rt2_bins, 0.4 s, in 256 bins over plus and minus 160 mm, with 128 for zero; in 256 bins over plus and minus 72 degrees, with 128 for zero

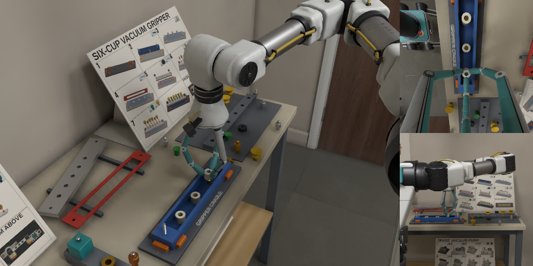R 464 -223 53, 1 0 -100, 86 -51 1, 16, tips 0 -15 198, 13 7 199, -12 7 199. Base. Camera 149 383 659, 39 -71 -59, -88 -47 -2

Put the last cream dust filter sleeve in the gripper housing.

0 128 127 126 129 127 128 253 128 128 128 128 128 128 128 128 128 128 128 128
